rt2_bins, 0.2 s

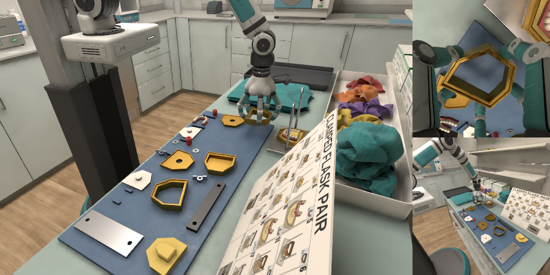R 625 54 70, 0 0 -100, -40 -92 0, 85, tips 0 -51 146, 49 -16 146, 31 41 146, -31 39 146, -48 -13 146. Base. Camera 739 -759 496, -31 78 -54, 94 35 -4

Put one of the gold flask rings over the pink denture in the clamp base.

0 128 128 131 128 128 128 142 128 128 128 128 128 128 128 128 128 128 128 128 128 127 128 128 128 128
